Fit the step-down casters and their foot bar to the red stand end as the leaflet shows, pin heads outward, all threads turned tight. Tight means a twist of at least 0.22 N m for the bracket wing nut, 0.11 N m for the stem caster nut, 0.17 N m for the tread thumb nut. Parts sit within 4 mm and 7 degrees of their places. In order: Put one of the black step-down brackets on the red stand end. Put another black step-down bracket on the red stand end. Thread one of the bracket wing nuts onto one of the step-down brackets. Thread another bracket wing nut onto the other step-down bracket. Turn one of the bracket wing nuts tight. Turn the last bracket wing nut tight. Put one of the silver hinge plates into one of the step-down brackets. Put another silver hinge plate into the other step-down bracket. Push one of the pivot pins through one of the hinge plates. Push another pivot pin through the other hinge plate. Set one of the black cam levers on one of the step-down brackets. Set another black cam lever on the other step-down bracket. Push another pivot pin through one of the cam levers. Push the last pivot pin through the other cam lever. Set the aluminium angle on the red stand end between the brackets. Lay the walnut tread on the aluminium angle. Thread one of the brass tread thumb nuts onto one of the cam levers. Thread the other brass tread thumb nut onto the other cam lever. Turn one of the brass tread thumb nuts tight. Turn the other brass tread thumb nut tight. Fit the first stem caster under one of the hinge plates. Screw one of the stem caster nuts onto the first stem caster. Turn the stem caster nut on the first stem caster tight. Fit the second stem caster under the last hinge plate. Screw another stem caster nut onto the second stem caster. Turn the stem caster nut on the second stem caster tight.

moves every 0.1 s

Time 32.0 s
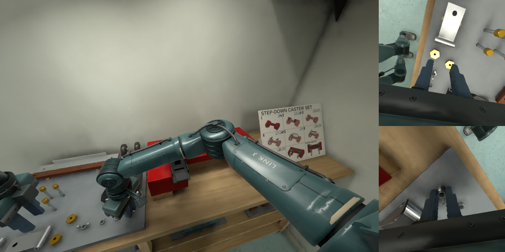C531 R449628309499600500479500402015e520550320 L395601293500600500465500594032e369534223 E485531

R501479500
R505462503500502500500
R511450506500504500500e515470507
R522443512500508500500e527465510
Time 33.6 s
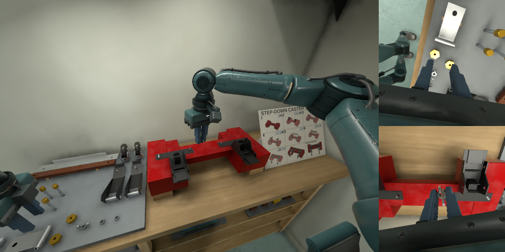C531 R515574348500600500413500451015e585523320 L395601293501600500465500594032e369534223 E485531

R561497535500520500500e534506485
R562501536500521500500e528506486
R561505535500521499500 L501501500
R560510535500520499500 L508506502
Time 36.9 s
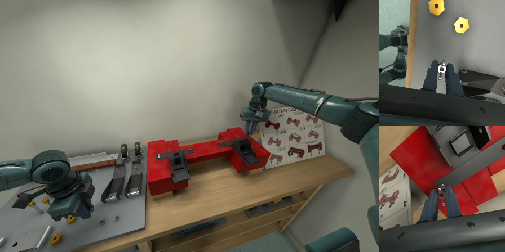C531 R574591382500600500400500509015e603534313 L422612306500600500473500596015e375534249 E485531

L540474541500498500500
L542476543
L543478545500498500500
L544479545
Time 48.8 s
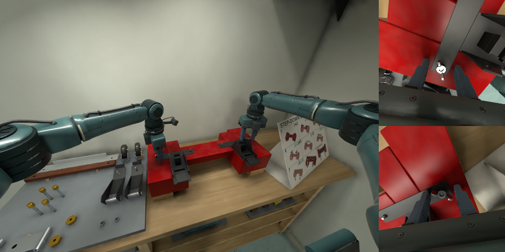C531 R575600382500600500599500517045e602536313 L470598352501600501552500414046e423538293 E485531

R500500500501438499460e501500499 L500500500500438500460
R500499500501437499460 L500500500500437500460e501497500
R500500500500445500460 L500500500500445500460
R500500500500487500467 L500500500500487500500
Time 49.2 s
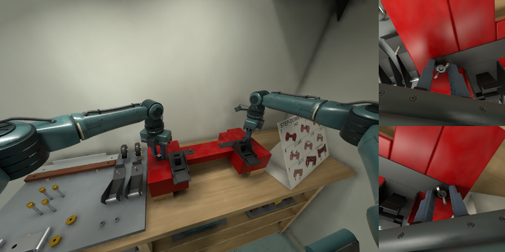C531 R575600382500600500552500586024e603536313 L470598352500600500599500483023e423537293 E485531

R500500501500533500500 L500501500500533500500e500500500
R500501500499558501500 L501500500500558500500
R501501500499563501500e499498500 L501500500500563500500
R500501500500563501500 L501500500499563500500
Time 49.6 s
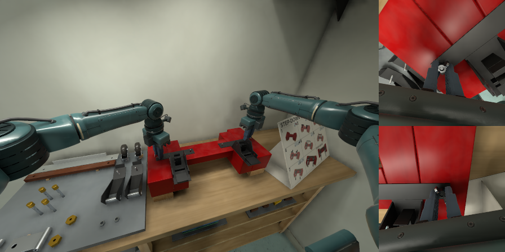C531 R575600383500600500592500538014e602536313 L470598352500600501570500428014e423538293 E485531

R500500500500563500500 L501500500499563500500e501501500
R500500500499563501500e499497500 L501500500499563500500
R500500499499563501500 L501500500500563500500
R500500500500563501500 L501500500500563500500
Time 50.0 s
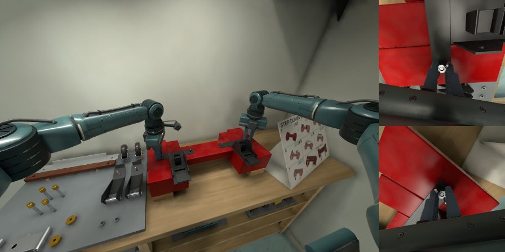C531 R575600383501600500587499451014e602535313 L470598352500600500487500401014e423538293 E485531

R500500500500563501500e500496499 L501500500499562500500
R500500500500563501500 L501500500499563500500
R500500500500563501500 L501500500499563499500e500501500
R500500500500563501500 L501500500500563499500
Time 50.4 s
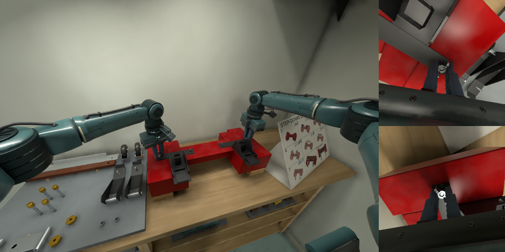C531 R575600383501600500517500401014e602534313 L470598352500600500415500448014e423540293 E485531

R500500500500563501500 L501500500500563499500
R500500500500563501500e499497500 L501500500500563500500e499501501
R500500500500559501500 L502500500499559500500
R500500500500538501500 L502500500499538500500
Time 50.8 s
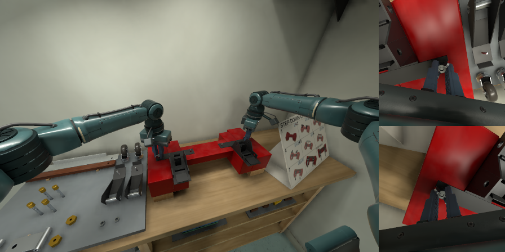C531 R575600383501600500434501424014e602533313 L470598352500600500405500532014e423541293 E485531

R500500500500515500500
hold
hold
L500500500500500500500
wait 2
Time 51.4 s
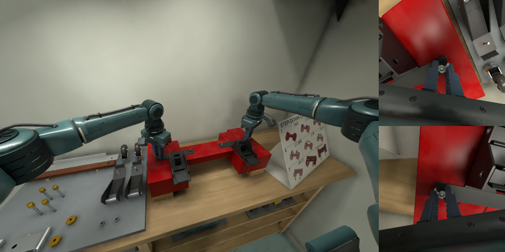C531 R575600383501600500425501434014e602533313 L470598352500600500410500544014e423541293 E485531

hold
R500500500500476500531 L501500500501475499531
R501500500500451500500 L502500500501450499500
R501500500500439500500e501502500 L501500500500438500500e502498499
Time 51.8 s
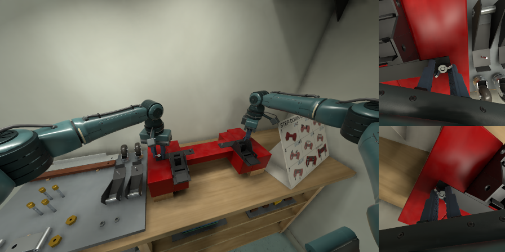C531 R575600382500600500460500408014e602534313 L470598352501600500400501501031e422541293 E485531

R501500500500438499500 L500500500500438500500
R500500500500438499500 L500500500500437500500
R499501499500438499500e501502500 L500500500500437500500e501497499
R500500500500438500500 L500500500500438501500
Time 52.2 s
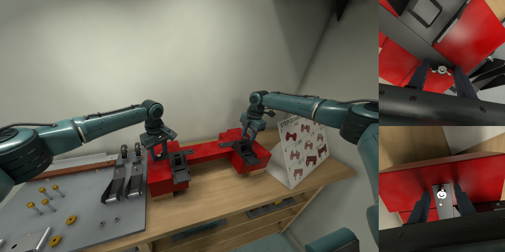C531 R575600382501600500546499411045e602535313 L470598352501600500437500423045e423541293 E485531

R500500500500438500500 L500499500501438501500
R501500500500439500500e501502500 L500500500501437500500e500498499
R500500500501438499500 L499500500500437500500
R500500500501438499500e500498500 L499500500500438500500
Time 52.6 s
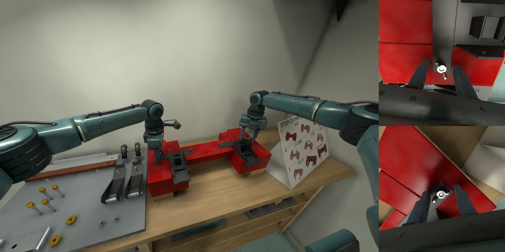C531 R575600382501600500598499479045e602536313 L470598352500600500521500402045e423539293 E485531

R500500500500438499500 L501500500500438500500e501498500
R500499501500438500500 L500500500501437500500
R499500500500438500500 L500500500501437500460e500497500
R500501499501439499500 L500501500500437500460
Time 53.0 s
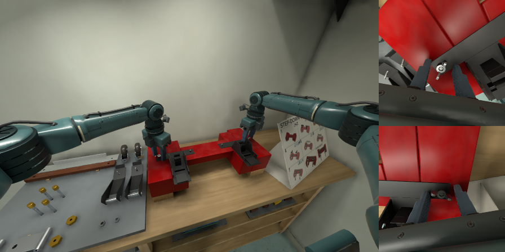C531 R575600382500600500578500562045e602536313 L470598352500600501589500455036e423539293 E485531

R500500500501438499460 L500500500500446500460e501497500
R500500500500438499460 L500499500500487500500
R500500500500446499460 L500500500500532500500
R500501500500487500500 L501500500499558499500e500502500
